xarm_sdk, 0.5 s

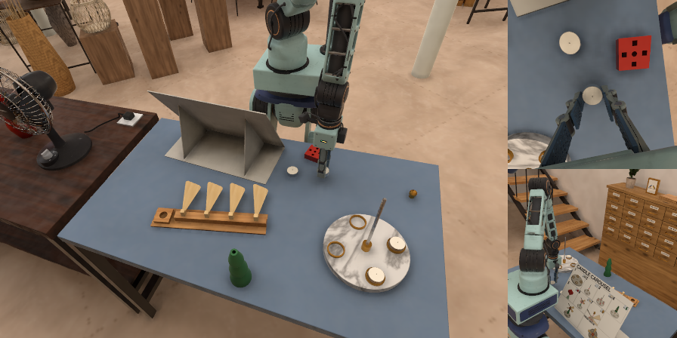R 294 195 52, 0 0 -100, -100 6 0, 36. Base. Camera 971 266 771, -62 -29 -73, -34 94 -9
arm.set_servo_cartesian([293.6, 194.6, 51.9, -179.9, 0.1, -93.6])
arm.set_gripper_position(224)
base.move(0.0, 0.0, 0.0)

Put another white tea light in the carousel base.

arm.set_servo_cartesian([292.9, 194.3, 70.1, -179.9, 0.0, -93.6])
arm.set_gripper_position(157)
